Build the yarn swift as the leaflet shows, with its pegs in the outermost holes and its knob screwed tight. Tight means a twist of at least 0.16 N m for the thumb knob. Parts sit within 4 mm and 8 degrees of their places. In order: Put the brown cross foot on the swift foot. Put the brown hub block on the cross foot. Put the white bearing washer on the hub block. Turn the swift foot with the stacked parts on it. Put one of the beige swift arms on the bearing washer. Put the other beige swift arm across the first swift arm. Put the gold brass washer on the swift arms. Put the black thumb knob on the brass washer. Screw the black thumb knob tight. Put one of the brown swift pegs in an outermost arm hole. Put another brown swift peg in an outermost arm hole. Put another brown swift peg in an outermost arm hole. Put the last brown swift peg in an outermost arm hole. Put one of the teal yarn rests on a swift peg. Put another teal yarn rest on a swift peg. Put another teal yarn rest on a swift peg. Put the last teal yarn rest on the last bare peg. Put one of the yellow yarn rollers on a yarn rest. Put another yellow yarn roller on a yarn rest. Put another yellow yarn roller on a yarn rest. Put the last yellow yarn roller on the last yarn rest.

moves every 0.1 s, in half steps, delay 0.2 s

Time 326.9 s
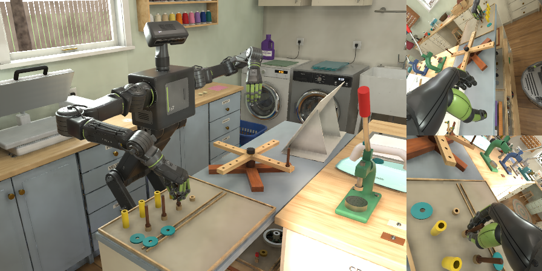C521 R476650502500600500600500497002t516538624i524556625m506553625r490542560l478541555e385595534 L554613668500600501512499599067t515495625i521414626m504411626r488412622l472409609e536592756

R500480502 Lr500499500
R500482500
R500488500
hold
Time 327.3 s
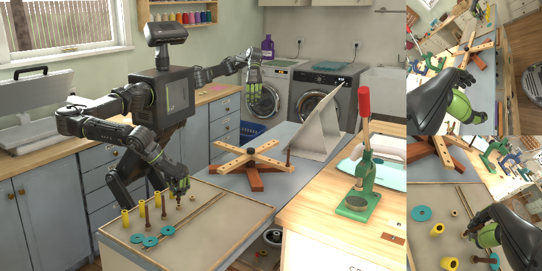C521 R476646502500600500600500497002t516538624i524556625m506553625r490542560l478541555e385594534 L554613668500600501512500599072t515497624i521410625m504410626r488409621l472407608e536592756

hold
hold
R500490500
R500480500
R500468502
